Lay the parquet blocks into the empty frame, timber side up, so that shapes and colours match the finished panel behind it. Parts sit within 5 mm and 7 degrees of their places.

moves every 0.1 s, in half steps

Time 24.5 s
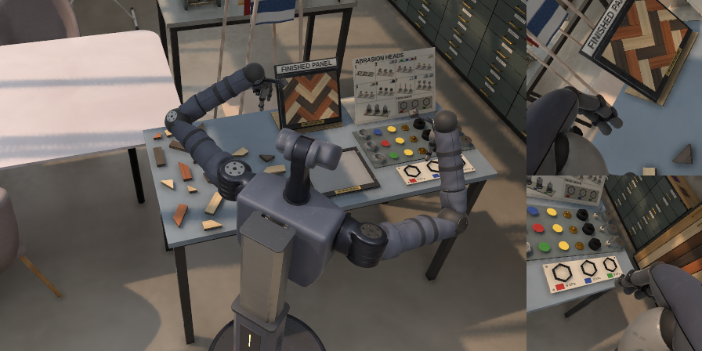C546 R658791575500600500552500586096t515488623i521606624m504606625r487607622l472604602e661804505 L511801639500600500475500403050t515486624i524421626m506421625r490460567l478461560e439790594

L407572543500480500500t500499500i500501500m500501500r500500499l501500500
L405572545500480500500t500493499i500504499m500504499r500500498l500500499
L405572547502480500500t500502500i500499500m500499500r500500501l500500501
L407572545502480500500
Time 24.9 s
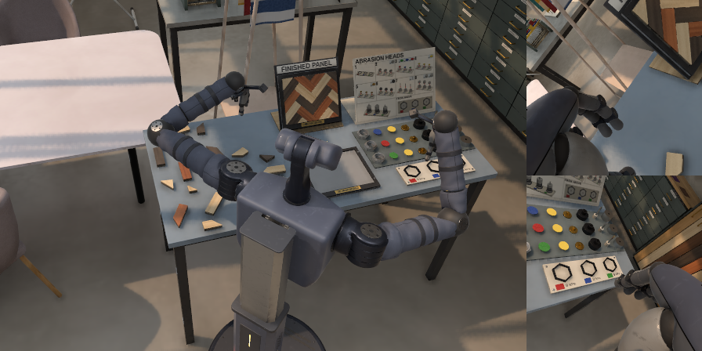C546 R658791575500600500552500585096t515488623i521606624m504606625r487607622l472604602e661804505 L491816649500600500489500401043t515482624i524424625m506423625r490460566l479461559e426792581

L407572545500478500500r500500501l500500501
L407572545500478500500
L405572545500480502500i500499500
L405572545502480502500
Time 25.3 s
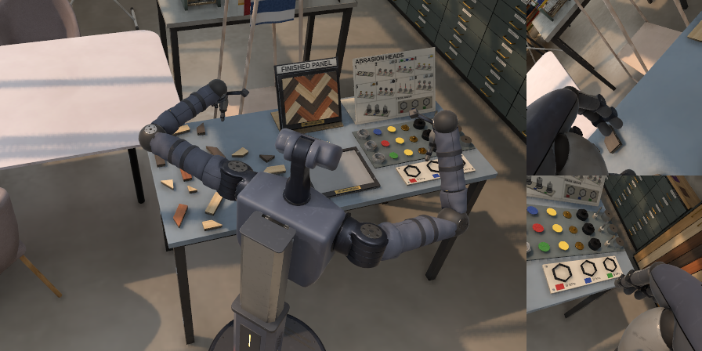C546 R658791575500600500552500585096t515488623i521606624m504606625r487607622l472604602e661804505 L470832659500600499504499400047t515484624i524422625m506422625r490460566l478461560e420791573

L407572545502480500500
L407572545502480500500
L407572547500480500500
L407572547500478500500
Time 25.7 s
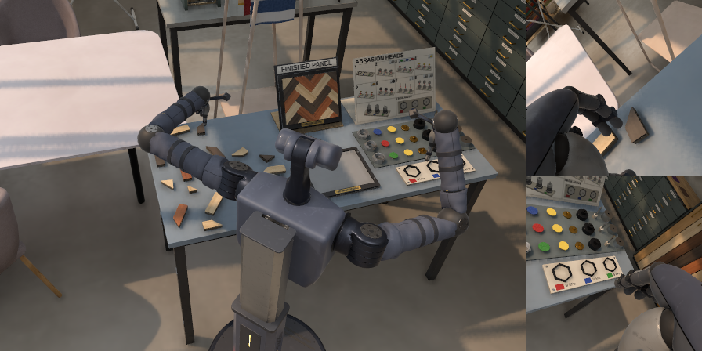C546 R658791575500600500552500585096t515488623i521606624m504606625r487607622l472604602e661804505 L450847668500600499519499402047t515484624i524422625m506422625r490460566l478461560e420790572

L407574547502478500500
L409574545502480500500
L411570543500480500500
L419564541502480502500
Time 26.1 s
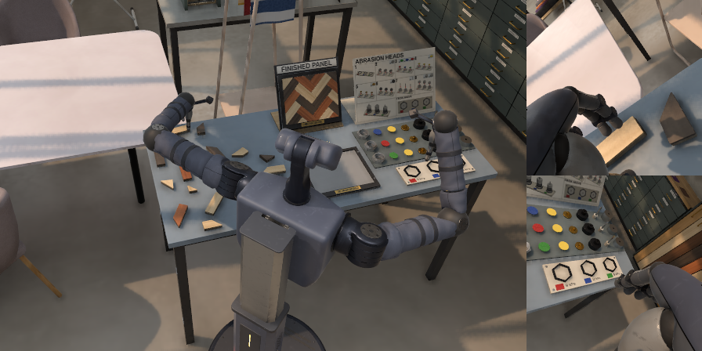C546 R658791575500600500552500585096t515488623i521606624m504606625r487607622l472604602e661804505 L430863678501600499534499406047t515484624i524422625m506422625r490460566l478461560e423794577

L432552535502482502500
L448538529500484500500
L466526520500488500500
L482520512502492500500
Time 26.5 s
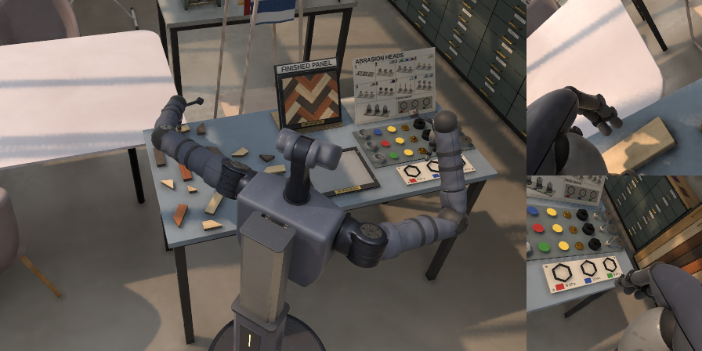C546 R658791575500600500552500585096t515488623i521606624m504606625r487607622l472604602e661804505 L420870683500600499543499410047t515484624i524422625m506422625r490460566l478461560e428800583

L492510504
hold
L500500500500498502500
hold
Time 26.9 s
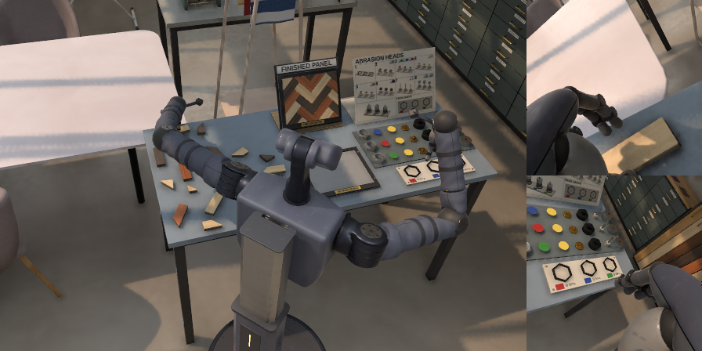C546 R658791575500600500552500585096t515488623i521606624m504606625r487607622l472604602e661804505 L419871683500600500545500411047t515484624i524422625m506422625r490460566l478461560e429800584

L502500500500500500500
hold
hold
L502512498
L504526498
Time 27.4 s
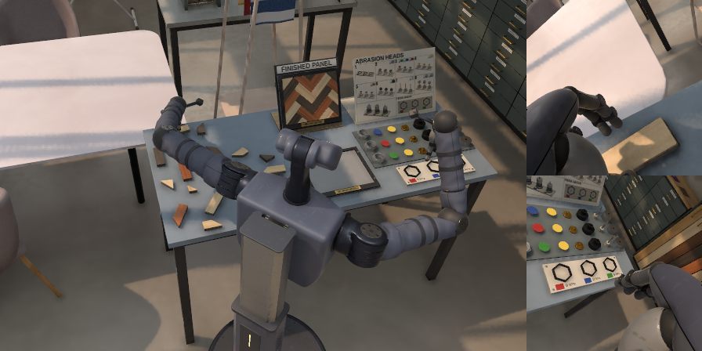C546 R658791575500600500552500585096t515488623i521606624m504606625r487607622l472604602e661804505 L420872683500600500544500410047t515484624i524422625m506422625r490460566l478461560e429801584

L504528498
L502518500
L502508500
hold
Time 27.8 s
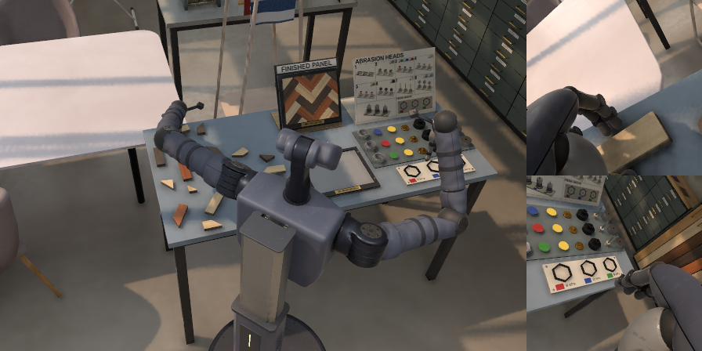C546 R658791575500600500552500585096t515488623i521606624m504606625r487607622l472604602e661804505 L420877683500600500544500410047t515484624i524422625m506422625r490460566l478461560e430802585

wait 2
Lt500496500i500504500m500503500
Lt500495500i500505500m500504500
hold
Lt500496500i500504500m500504500
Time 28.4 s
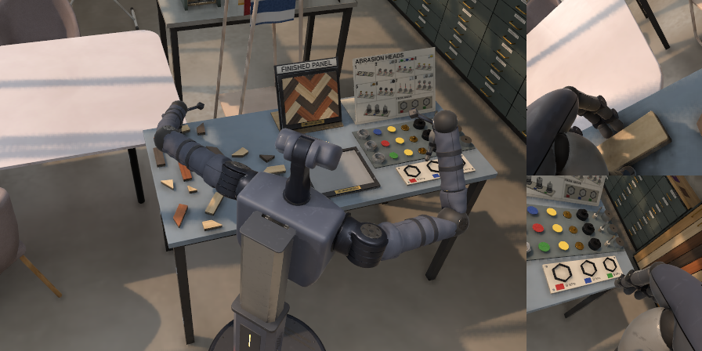C546 R658791575500600500552500585096t515488623i521606624m504606625r487607622l472604602e661804505 L420877683500600500544500410039t515480624i524426625m506426625r490460566l478461560e430802585

Lt500497500i500504500m500504500
Lt500497500i500504500m500504500
Lt500497500i500504500m500504500
Lt500501500i500499500m500501500
Lt500495499i499502499m500501499r500500499l501500499
Lt501488498i499505499m500504499r500500497l501500497
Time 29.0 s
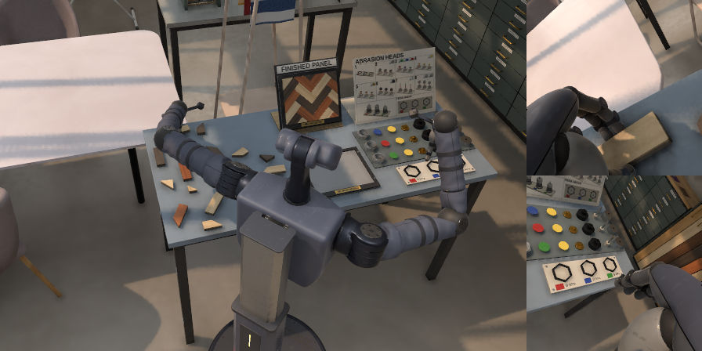C546 R658791575500600500552500585096t515488623i521606624m504606625r487607622l472604602e661804505 L420876683500600500544500410034t515478624i524429625m506430625r490460566l478461560e430802585

Lt501482496i499508498m500507498
L500492500t501484496r500500497l501500497
L502480498500502500500t501484496i499509498m500508497r500500497l501500497
L510466496500504500500r500500497
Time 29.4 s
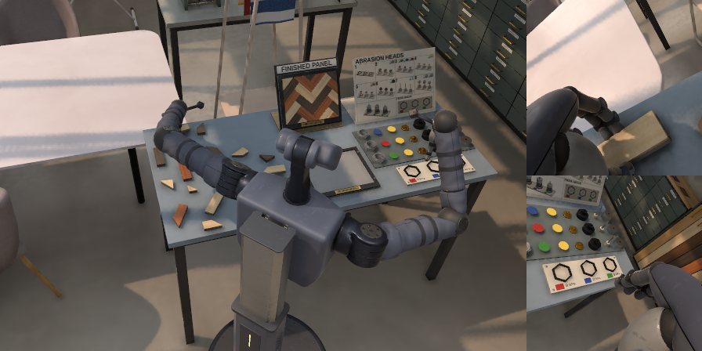C546 R658791575500600500552500585096t515488623i521606624m504606625r487607622l472604602e661804505 L420875683500600500544500410031t515476624i523430625m506430625r490460563l479461556e429801584

L522460494500506500500r500500497l500500498
L542458487500512500500m500508498r500500497l500500498
L566464479500516500500
L594476471500518500500r500499497l500499498
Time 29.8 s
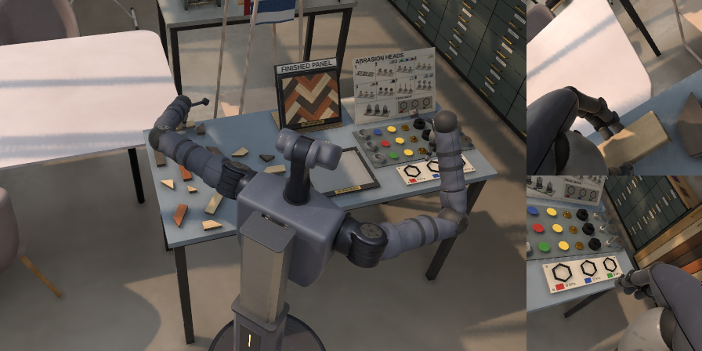C546 R658791575500600500552500585096t515488623i521606624m504606625r487607622l472604602e661804505 L429867680500600500537500407031t515476624i523430625m506430625r490460559l479461553e426797580

L614488466500518500500
L623496462498520498500
L625498462498520498500
L625500462500518500500r500499499l500499499
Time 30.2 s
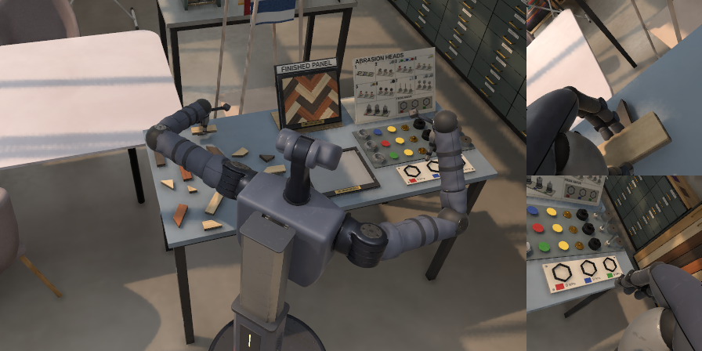C546 R658791575500600500552500585096t515488623i521606624m504606625r487607622l472604602e661804505 L454865673500600500523500403031t515476624i523430625m506430625r490460557l479460552e424796579

L625500462500518500500
L627500462498520498500e518510524
L627500462498520498500r499498499l500499499e524510530
L625500462500518500500
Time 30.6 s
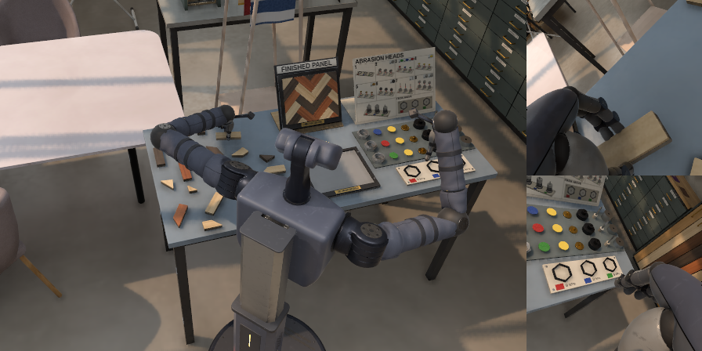C546 R658791575500600500552500585096t515488623i521606624m504606625r487607622l472604602e661804505 L481865665500600500510500400031t515476624i523430625m506430625r490458556l478459551e428798583

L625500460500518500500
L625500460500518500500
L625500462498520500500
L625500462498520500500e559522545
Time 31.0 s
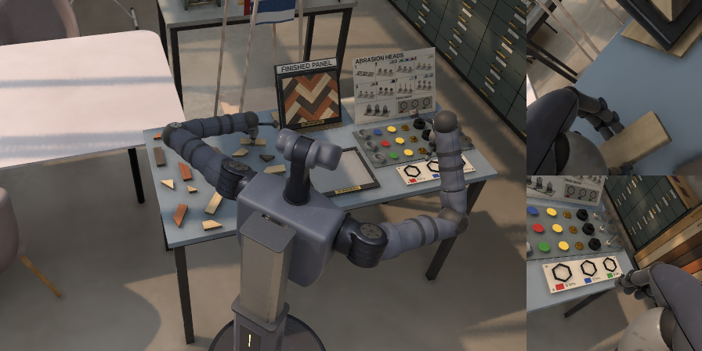C546 R658791575500600500552500585096t515488623i521606624m504606625r487607622l472604602e661804505 L508865657500600500496500400031t515476624i523430625m506430625r490457556l478458551e437804592

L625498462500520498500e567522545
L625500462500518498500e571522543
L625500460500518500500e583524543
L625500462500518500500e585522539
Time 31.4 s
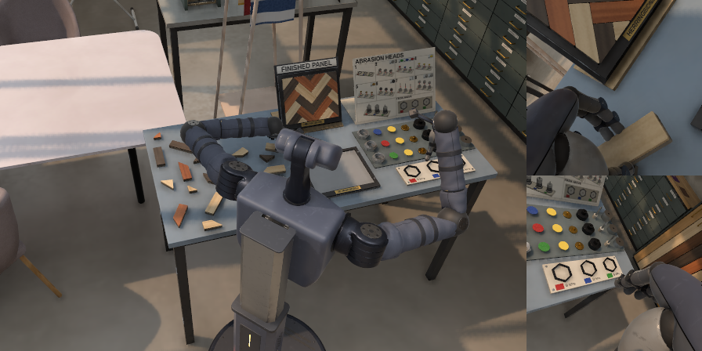C546 R658791575500600500552500585096t515488623i521606624m504606625r487607622l472604602e661804505 L535865649500600500482500402031t515476624i523430625m507430625r490457556l478458551e453808601

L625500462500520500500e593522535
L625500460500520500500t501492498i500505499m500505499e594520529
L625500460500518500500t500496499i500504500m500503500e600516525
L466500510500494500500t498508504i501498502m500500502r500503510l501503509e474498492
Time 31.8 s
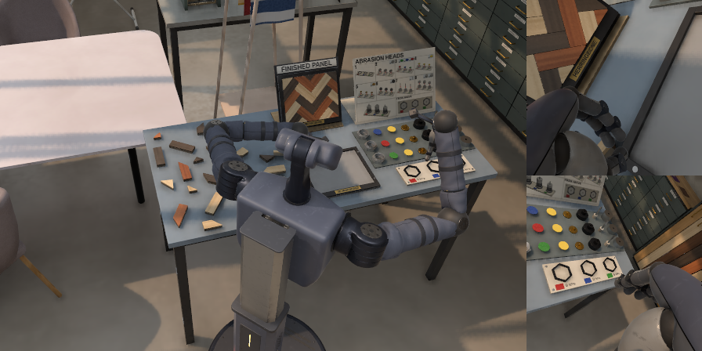C546 R658791575500600500552500585096t515488623i521606624m504606625r487607622l472604602e661804505 L561865641500600500469500405005t517460620i523440623m506439623r490457556l478458551e473812608

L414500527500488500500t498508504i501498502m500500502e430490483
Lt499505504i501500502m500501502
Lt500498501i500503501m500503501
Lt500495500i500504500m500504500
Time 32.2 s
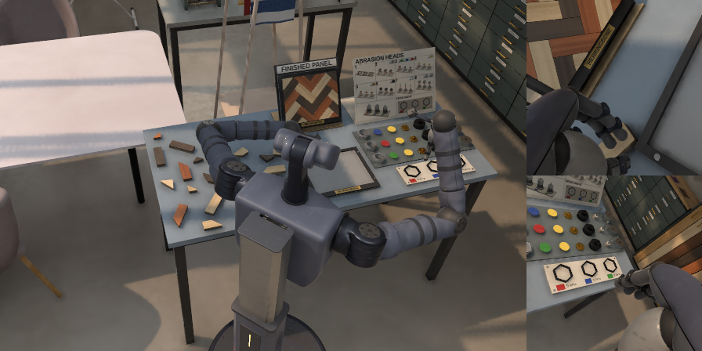C546 R657791575501600500552500586096t515488623i521606624m504606625r487607622l472604602e661804505 L550865644500600500474500404011t515466625i524440626m506440625r490460566l479461559e464811606

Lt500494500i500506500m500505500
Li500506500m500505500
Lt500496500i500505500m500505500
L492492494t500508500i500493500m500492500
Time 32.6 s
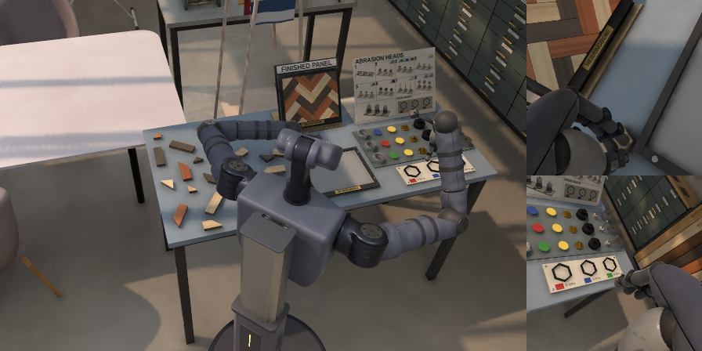C546 R658791575500600500552500585096t515488623i521606624m504606625r487607622l472604602e661804505 L551865644500600500474500404000t515460625i524446626m506446625r490460566l479461559e464811606

L486476482t500518500i500482500m500482500
L471460460t500524500i500480500m500478500
L447456433i500483500m500484500
L437462423
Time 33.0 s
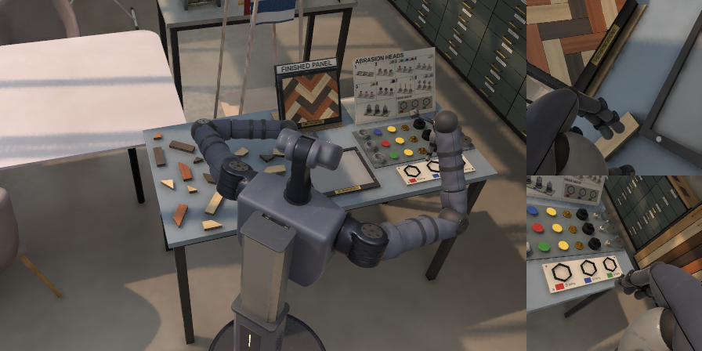C546 R659791575500600500552500585096t515488623i521606624m504606625r487607622l472604602e661804505 L545858636500600500474500404040t515481625i524427626m506425625r490460566l479461559e457808603

L451474441500500500500
L474484466m500499500
L492494488
hold
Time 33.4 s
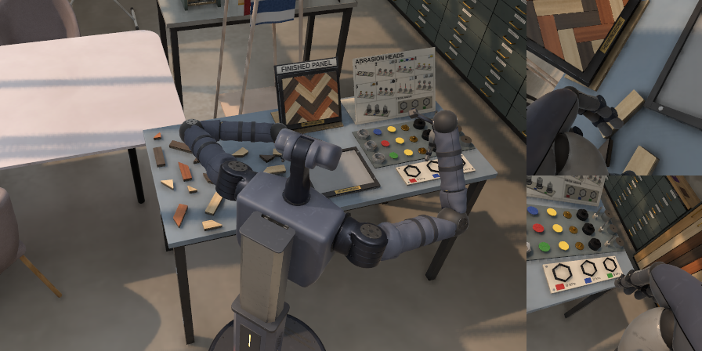C546 R658791575500600500552500586096t515488623i521606624m504606625r487607622l472604602e661804505 L538854628500600500474500403048t515485624i524422626m506422625r490460566l479461559e450806600

L500500500
hold
hold
L502508512500496500500
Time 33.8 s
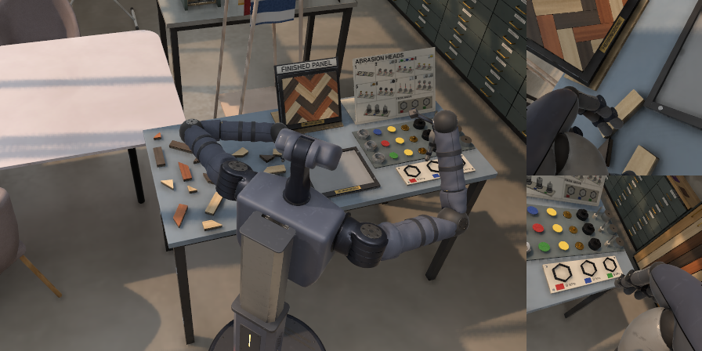C546 R658791575500600500552500585096t515488623i521606624m504606625r487607622l472604602e661804505 L537854628500600500474500404048t515485625i524422626m506422625r490460566l479461559e450806600

L504520530500492500500
L505540560500488500500e522508510
L505556586500482500500
L507560596500482498500
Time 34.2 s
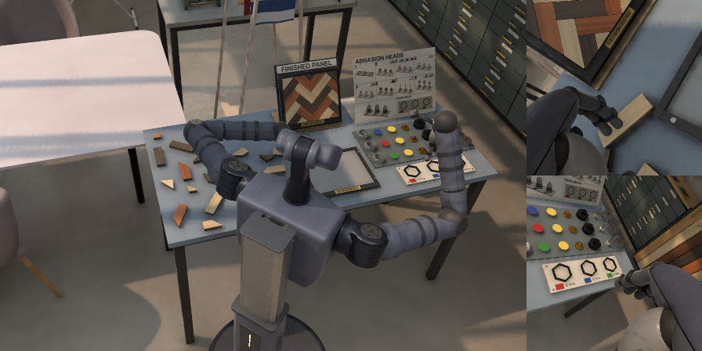C546 R658791575500600500552500585096t515488623i521606624m504606625r487607622l472604602e661804505 L539862639500600500482500402048t515485625i524422626m506422625r490460566l479461559e454808602

L507556588500484498500
L505540564502488500500
L503524538502492500500
L502512516502496500500
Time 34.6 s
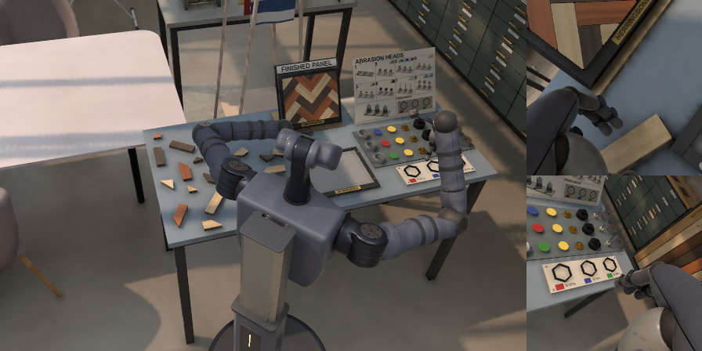C546 R658791575500600500552500585096t515488623i521606624m504606625r487607622l472604602e661804505 L540871653500600499491499400048t515485625i524422626m506422625r490460566l479461559e460812604

hold
hold
hold
L498512500
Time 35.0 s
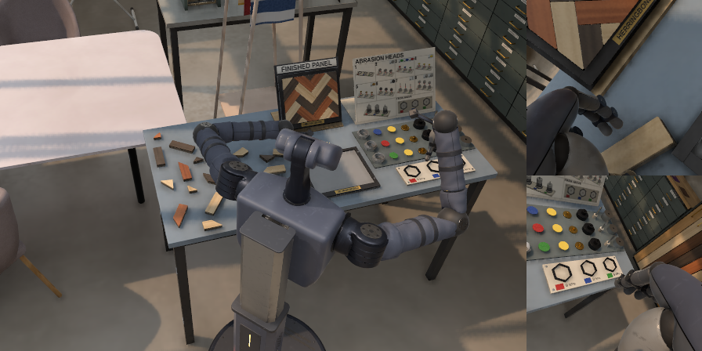C546 R658791575500600500552500585096t515488623i521606624m504606625r487607622l472604602e661804505 L540872654500600500492500400048t515485625i524422626m506422625r490460566l479461559e461813604

L500526500
L500526500
L500518500
L500508500
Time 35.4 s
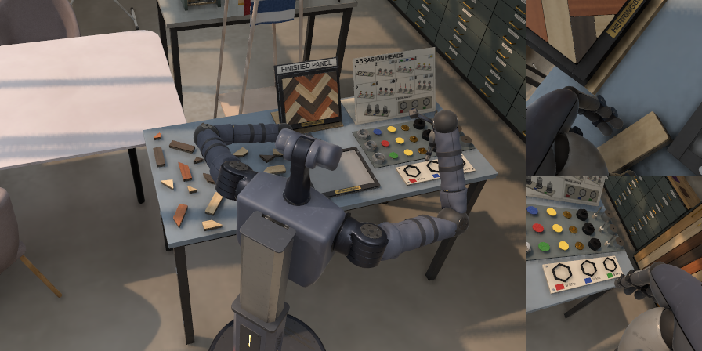C546 R658791575500600500552500585096t515488623i521606624m504606625r487607622l472604602e661804505 L540876654500600500492500400048t515485625i524422626m506422625r490460566l479461559e461815604

hold
hold
Lt500495500i500505500m500504500
Lt500494500i500506500m500505500
Li500506500m500505500
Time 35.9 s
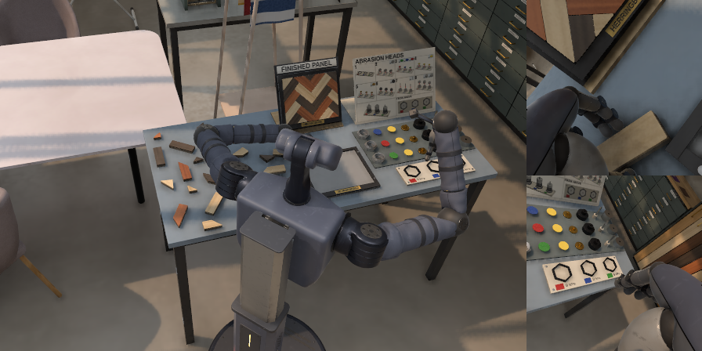C546 R658791575500600500552500585096t515488623i521606624m504606625r487607622l472604602e661804505 L540877654500600500492500400041t515481625i524426626m506425625r490460566l479461559e461815604

Lt500495500i500506500m500505500
Lt500496500i500507500m500505500
Lt500496500i500507500m500505500
Lt500501500i500501499m500505500
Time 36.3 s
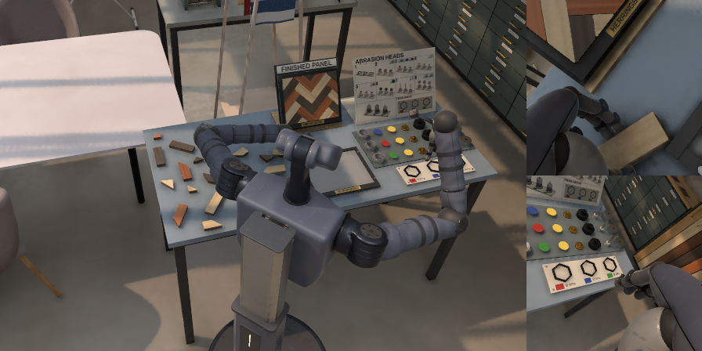C546 R658791575500600500552500585096t515488623i521606624m504606625r487607622l472604602e661804505 L540876654500600500492500400033t515479625i524431626m506431625r490460566l479461559e461815604

L500492500t500495499i499504499m500501499
L500482498t501487497i499507498m500503498r500499498l500500498
L508468496500502500500t502480496i499509498m500505498r500500497l501500497
L518460492500506500500t502480495i499510497m500507497e506480508
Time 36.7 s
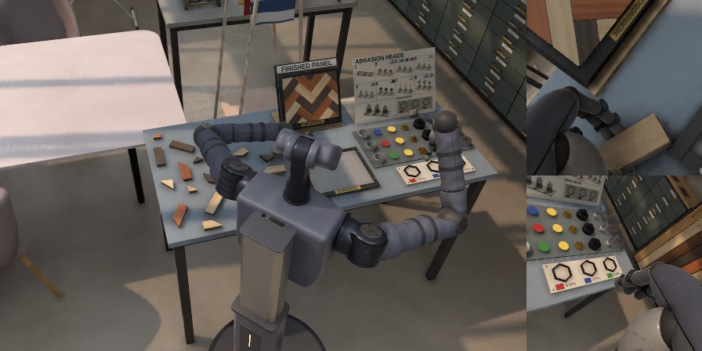C546 R658791575500600500552500585096t515488623i521606624m504606625r487607622l472604602e661804505 L540873654500600500492500400031t515478624i524432626m507431625r490460564l479461558e461814604

L536458483500512500500m499508498r500500497l501499497
L552464477500518500500i498511497r500500497
L574476467500520500500l500500498
L589488461500520500500r500499497l500500498
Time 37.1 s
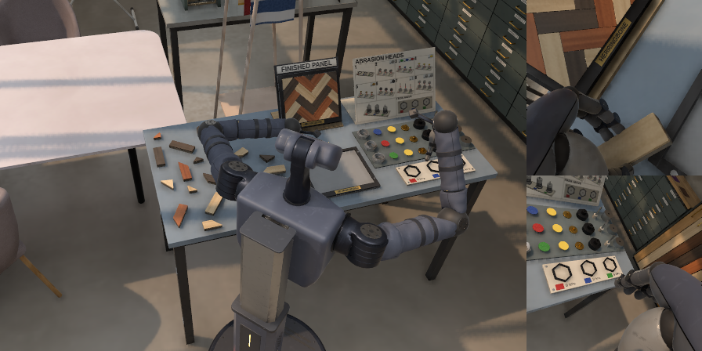C546 R658791575500600500552500585096t515488623i521606624m504606625r487607622l472604602e661804505 L551866649500600500480500402030t515477624i523432626m506431625r490460561l479460555e467812606

L597496457500520500500
L599498455500520500500r500499497l500499498e574506513
L595498457500520500500e574500511
L587500461500520500500
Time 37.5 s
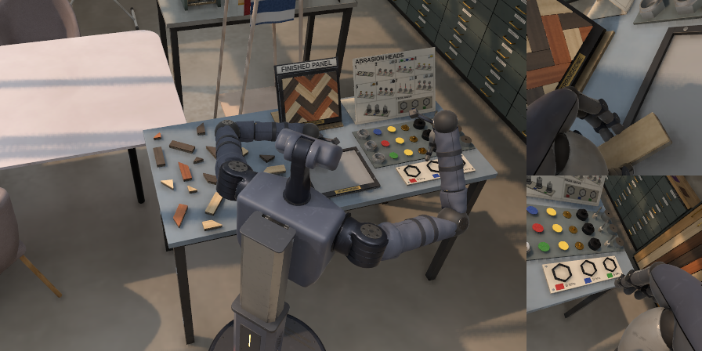C546 R658791575500600500552500585096t515488623i521606624m504606625r487607622l472604602e661804505 L572865640500600500466500406030t515477624i523432626m506431625r490459558l478460553e482813609

L572508467500518500500r500499498l500499499
L556514473500516498500
L536518483500512498500
L520516490
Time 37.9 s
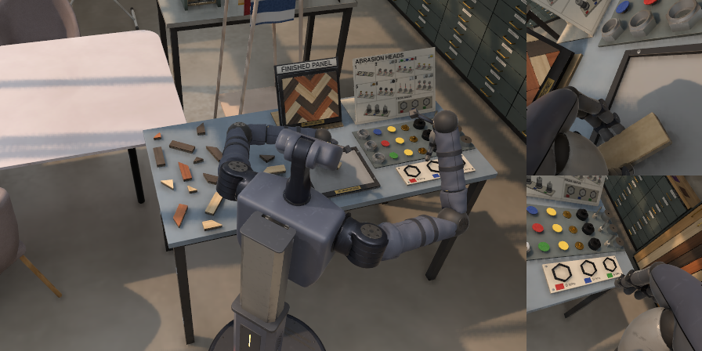C546 R658791575500600500552500585096t515488623i521606624m504606625r487607622l472604602e661804505 L584868634500600500455500411030t515477624i523432626m506431625r490458556l478459552e492816609

L508510496500502500500
hold
hold
hold
L498510502
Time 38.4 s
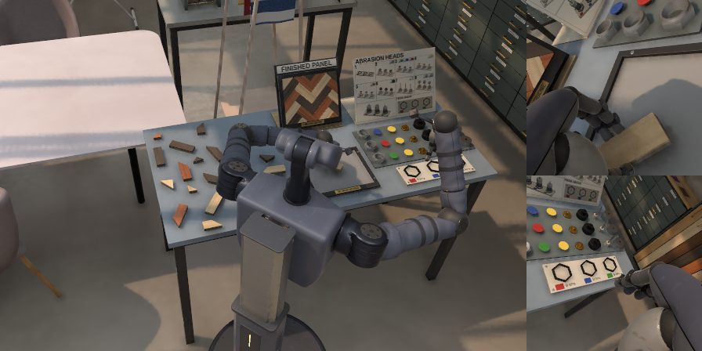C546 R658791575500600500552500585096t515488623i521606624m504606625r487607622l472604602e661804505 L585869634500600500454500411030t515477624i523432626m506431625r490458556l478459551e493816609

L498520504
L500522504
L502516502
L500512500
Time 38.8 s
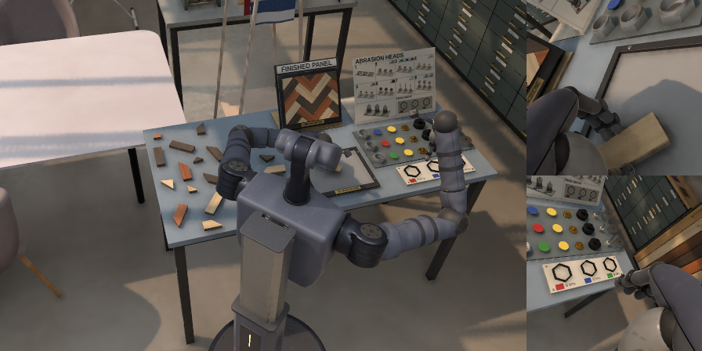C546 R658791575500600500552500585096t515488623i521606624m504606625r487607622l472604602e661804505 L585873635500600500454500411030t515477624i523432626m506431625r490458556l478459551e493818608

L500510498
hold
hold
hold
Lt500491498i500506499m500504499r500499500
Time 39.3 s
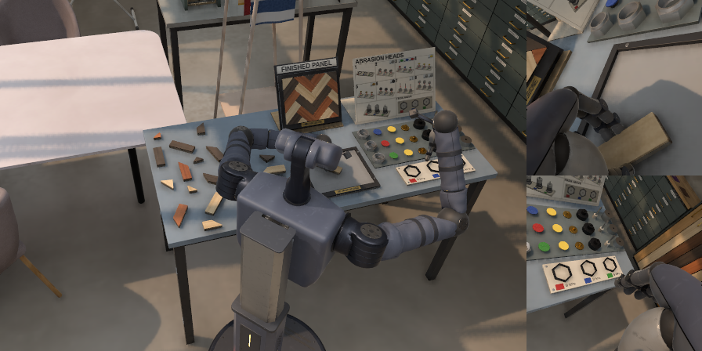C546 R658791575500600500552500585096t515488623i521606624m504606625r487607622l472604602e661804505 L585874635500600500454500411030t515477624i523432626m506431625r490458556l478459551e493819608

Lt501500500i500501500m500501500r500500499
Lt500501500i500498500m500498500r500501500
Lt500502500i500497500m500497500r500501500
Lt500503500i500496500m500496500
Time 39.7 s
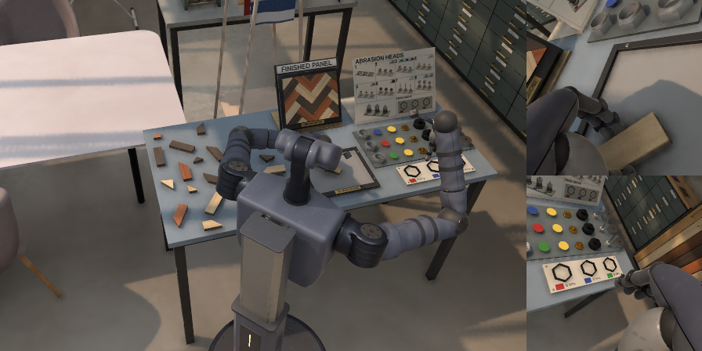C546 R658791575500600500552500585096t515488623i521606624m504606625r487607622l472604602e661804505 L585874634500600500454500411035t515479624i524430626m506430625r490459556l478459551e493819608

Lt500507500i500492500m500493500r500500502l500500501
Lt500505500r500501503l500501504
Lr500501507l500501503
Lm500498500l501503504
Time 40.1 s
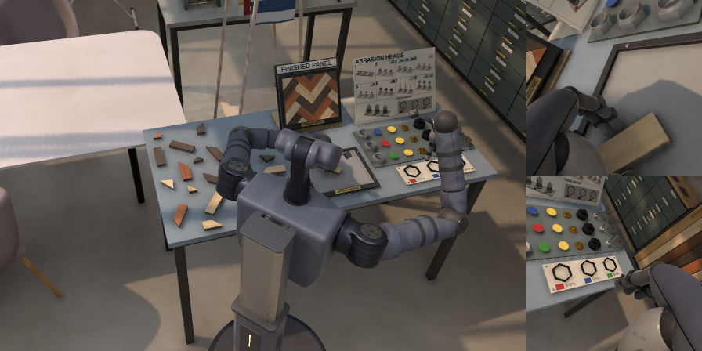C546 R658791575500600500552500585096t515488623i521606624m504606625r487607622l472604602e661804505 L585874635500600500454500411047t515485624i524422626m506423626r490460560l478460554e493819608

Ll501501503
L498494500r500500502l501501503
L498486500r500500502
L496474502500502500500r500500502l500500502
